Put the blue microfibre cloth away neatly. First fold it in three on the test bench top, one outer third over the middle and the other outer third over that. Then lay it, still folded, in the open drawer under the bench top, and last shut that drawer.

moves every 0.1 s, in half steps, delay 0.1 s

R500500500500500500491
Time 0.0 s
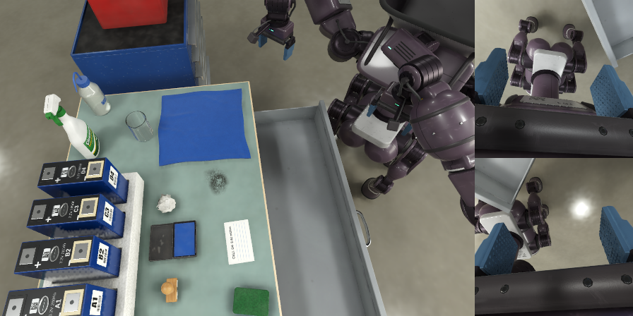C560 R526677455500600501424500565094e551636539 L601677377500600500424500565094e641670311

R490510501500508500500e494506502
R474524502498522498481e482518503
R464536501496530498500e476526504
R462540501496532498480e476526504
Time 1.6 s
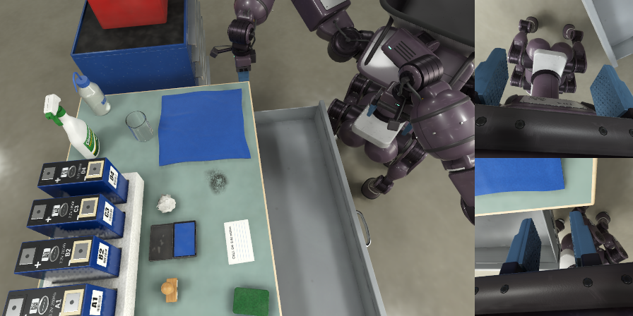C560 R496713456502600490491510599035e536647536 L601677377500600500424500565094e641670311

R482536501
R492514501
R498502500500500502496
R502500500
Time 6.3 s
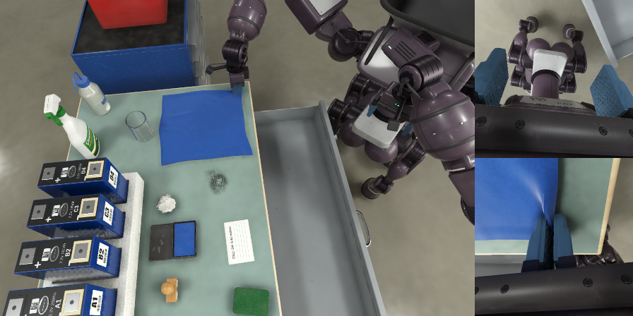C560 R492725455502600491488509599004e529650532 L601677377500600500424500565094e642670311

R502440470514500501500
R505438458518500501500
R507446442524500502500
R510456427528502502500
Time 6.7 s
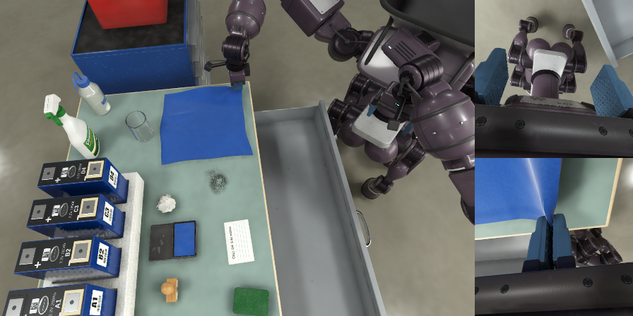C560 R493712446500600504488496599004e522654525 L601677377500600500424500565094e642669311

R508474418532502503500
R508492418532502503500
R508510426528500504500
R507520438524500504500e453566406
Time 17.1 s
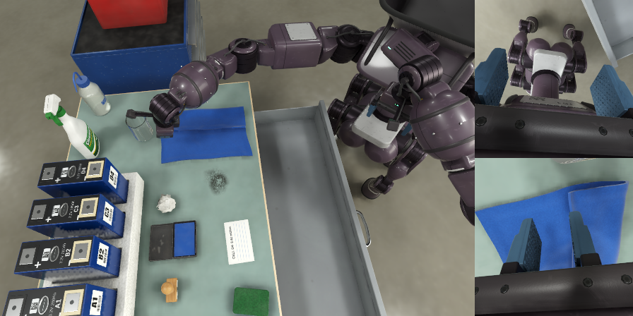C560 R428710393470594513487482598034e499679452 L601677377500600500424500565094e641670311

R502506428480496502500
R502512426490498501500
R503512436
R504510452
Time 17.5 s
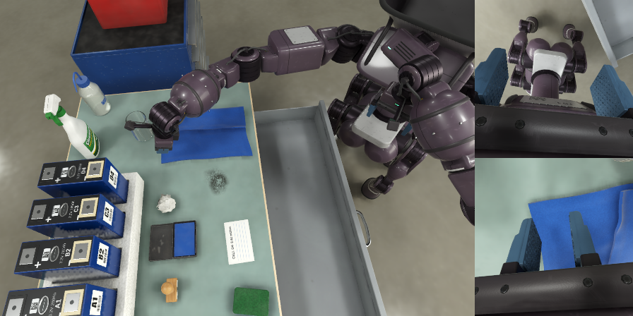C560 R428712379469595506486489598034e503680439 L601677377500600500424500565094e641670311

R502506476
R501502492
hold
hold
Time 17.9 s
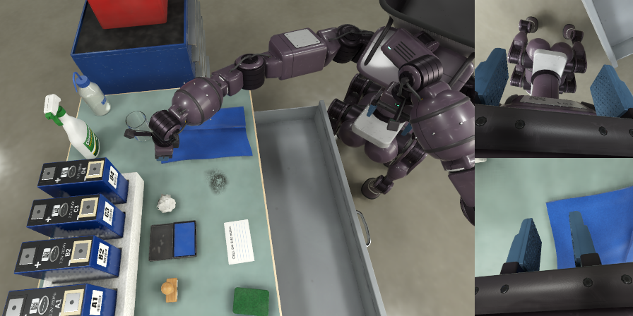C560 R429712377469595506485489598034e504680435 L601677377500600500424500565094e641670311

hold
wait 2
R498500502
hold
hold
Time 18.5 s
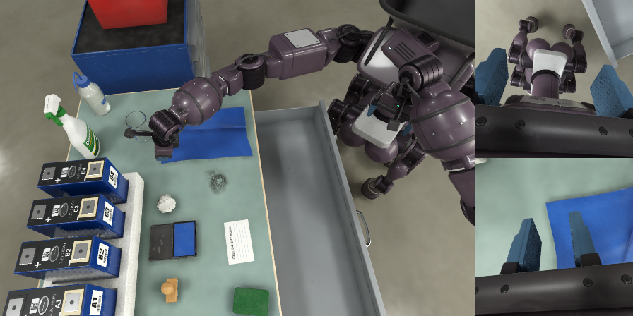C560 R428712377469595506485489598034e504680435 L601677377500600500424500565094e641670311

R500500500
hold
R498514502
R496536506500498500500
R496552506
R498552504500498500500
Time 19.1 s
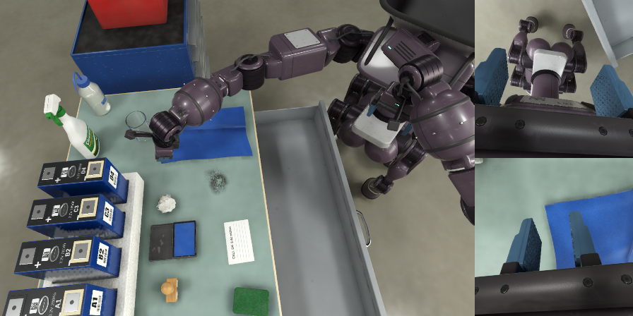C560 R428717378469595506485489598034e503684436 L601677377500600500424500565094e641670311

R500538500
R500522502
R500510502
hold
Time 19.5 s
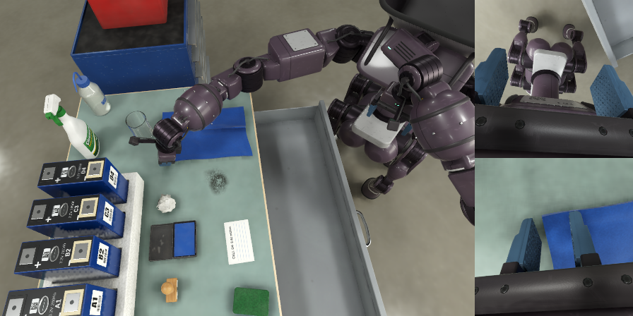C560 R428725378469595506484489598034e503686438 L601677377500600500424500565094e641670311

R500500500
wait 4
R500500498
hold
hold
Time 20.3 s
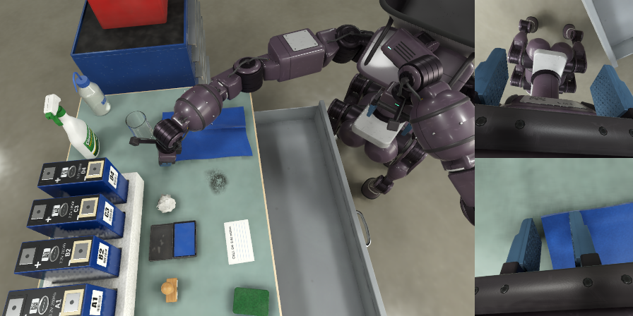C560 R428725378469595506484489598034e503686437 L601677377500600500424500565094e641670311

hold
hold
R500504500
R498506500
R498508500
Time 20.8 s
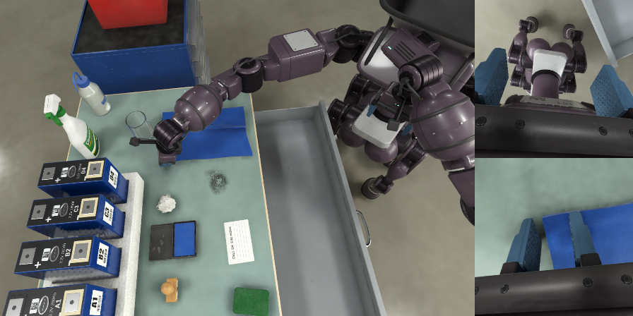C560 R428725378469595506484489598034e503687437 L601677377500600500424500565094e641670311

R498508500
hold
R498508500500500500466
hold
hold
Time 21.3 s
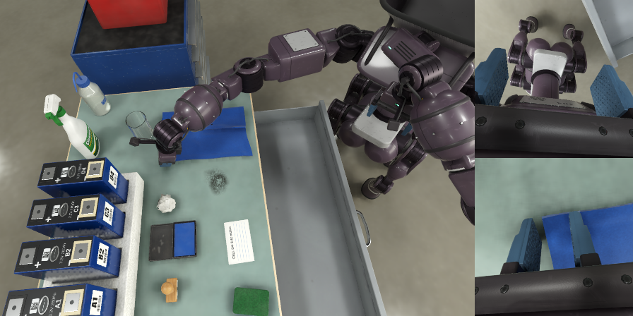C560 R428725378469595504484490598027e503687437 L601677377500600500424500565094e641670311

hold
hold
hold
hold
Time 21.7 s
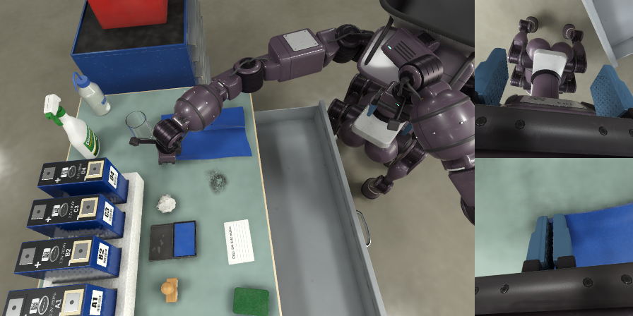C560 R427725378469595505484489598005e503687437 L601677377500600500424500565094e641670311

hold
R499480508496500500500
R499456518492500497500
R495440538484502497500
R494436554480504494500
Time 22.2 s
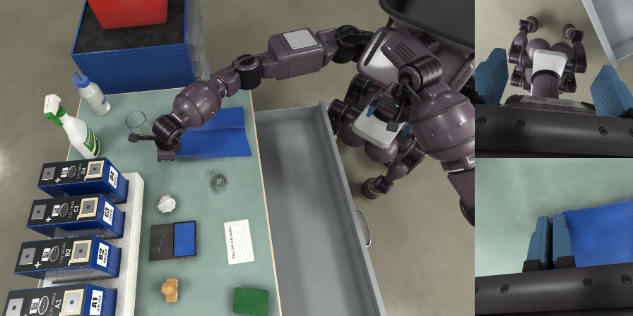C560 R427719381470595501484494599004e500684445 L601677377500600500424500565094e641670311

R490446571476504494500
R492456580474504494500
R493470588472504494500
R493486588471504492500
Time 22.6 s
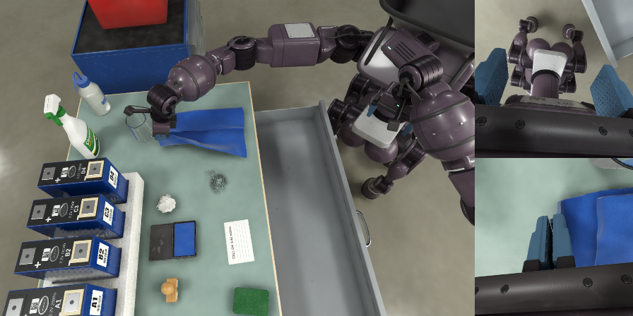C560 R426708396473595485487511599004e497681468 L601677377500600500424500565094e641670311

R495510590469504492500
R497526588470504494500
R498536576474504494500
R497542560480504494500
